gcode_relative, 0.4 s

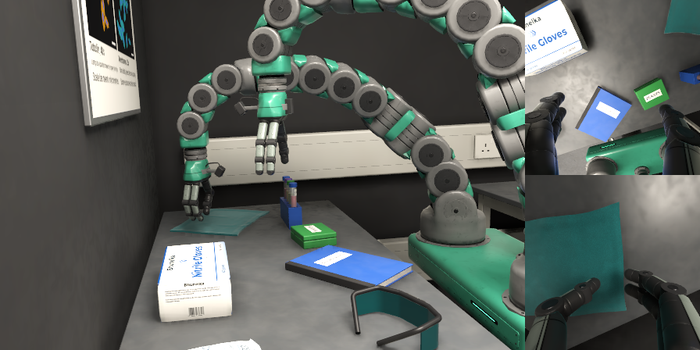R 715 -285 55, -2 -4 -100, 46 89 -4, 33, tips 0 -26 145, 12 24 146, -12 24 146. L 533 -16 219, 0 0 -100, -37 -93 0, 126, tips 0 75 145, 12 -74 147, -12 -74 147. Camera 626 1010 365, -6 -98 -16, -100 7 -5

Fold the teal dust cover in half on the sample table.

T1 G91 G1 X1.3 Y1.8 Z-9.1 A0.0 B0.2 C0.0 S33.7
T2 G91 G1 X0.0 Y0.1 Z0.0
